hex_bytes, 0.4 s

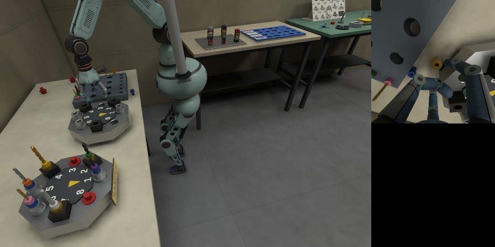R -476 504 852, 0 100 -1, 34 -1 -94, 47, tips 0 27 104, 29 17 147, -29 17 147. Base. Camera 1437, -3 63 77, 100 5 0

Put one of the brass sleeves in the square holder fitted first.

8017FE918800800800A968008017DE800800800800800800800800800
